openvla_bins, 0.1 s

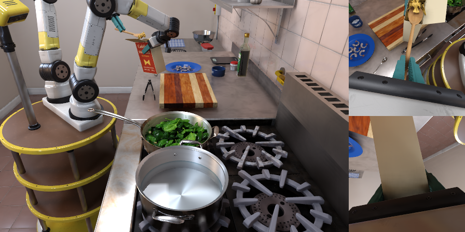R -142 -383 1427, -50 17 85, -72 46 -52, 70. L -324 -538 1541, 55 84 3, -72 49 -50, 11. Camera 624, 0 -87 -50

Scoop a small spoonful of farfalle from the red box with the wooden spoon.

127 128 128 126 127 130 150 132 129 125 125 127 130 0
